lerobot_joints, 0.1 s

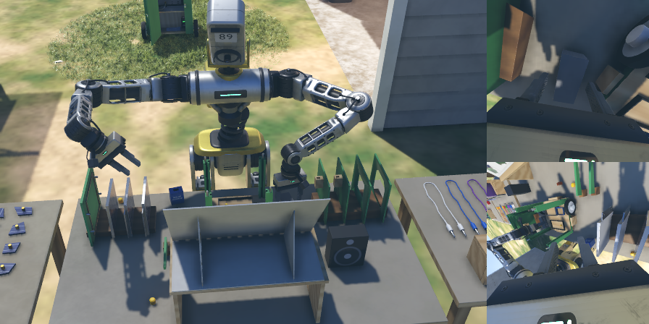R joints 121 67 -113 76 -40 95 7, 441 -338 330, -6 64 -77, 7 -76 -64, 37. L joints 96 49 -122 123 -103 65 89, 339 192 58, 0 0 -100, 22 -97 0, 73. Torso joints 480. Base. Camera 1763 -107 1334, -79 7 -61, 9 100 0
{"right_j1.pos": 120.6, "right_j2.pos": 67.2, "right_j3.pos": -112.7, "right_j4.pos": 76.4, "right_j5.pos": -40.2, "right_j6.pos": 94.8, "right_j7.pos": 7.3, "right_grip.pos": 34, "left_j1.pos": 95.8, "left_j2.pos": 49.5, "left_j3.pos": -122.4, "left_j4.pos": 123.3, "left_j5.pos": -103.0, "left_j6.pos": 64.7, "left_j7.pos": 88.5, "left_grip.pos": 67, "t1.pos": 480.3, "forward.pos": 0.0, "left.pos": 0.0, "turn_left.pos": 0.0}

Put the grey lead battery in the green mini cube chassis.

{"right_j1.pos": 120.6, "right_j2.pos": 67.2, "right_j3.pos": -112.7, "right_j4.pos": 76.5, "right_j5.pos": -40.3, "right_j6.pos": 94.7, "right_j7.pos": 7.3, "right_grip.pos": 34, "left_j1.pos": 93.4, "left_j2.pos": 48.1, "left_j3.pos": -124.2, "left_j4.pos": 121.4, "left_j5.pos": -105.8, "left_j6.pos": 62.0, "left_j7.pos": 89.5, "left_grip.pos": 67, "t1.pos": 480.7, "forward.pos": 0.0, "left.pos": 0.0, "turn_left.pos": 0.0}
